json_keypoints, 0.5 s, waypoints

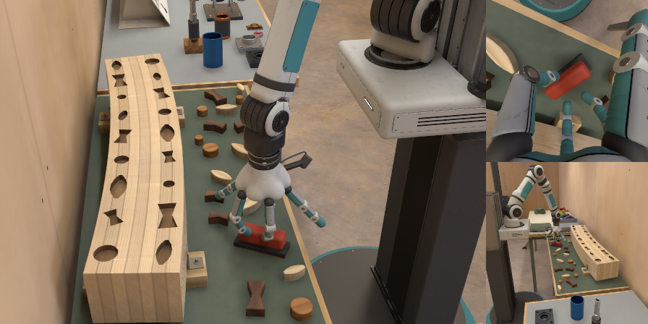R 402 244 63, 0 0 -100, 54 84 0, 51, tips 0 -33 147, 111 -36 131, 20 27 146, -19 27 146, -111 -36 131. Base. Camera 580 1144 826, -13 -82 -56, -99 15 0
{"arm": {"points": [402.1, 244.3, 183.0, 383.3, 214.2, 63.0, 421.3, 273.9, 63.0], "thumb": [0.0, -33.4, 146.6], "index": [111.2, -36.3, 130.7], "middle": [19.8, 27.1, 146.3], "ring": [-19.4, 27.0, 146.0], "little": [-111.1, -36.1, 130.8]}, "base": [0.0, 0.0, 0.000]}

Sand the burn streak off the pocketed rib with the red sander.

{"arm": {"points": [401.2, 245.1, 158.4, 387.2, 220.1, 38.5, 415.1, 269.3, 38.3], "thumb": [0.0, -24.1, 146.5], "index": [112.7, -36.8, 129.2], "middle": [15.6, 20.9, 146.3], "ring": [-15.9, 21.8, 146.1], "little": [-112.5, -36.4, 129.3]}}
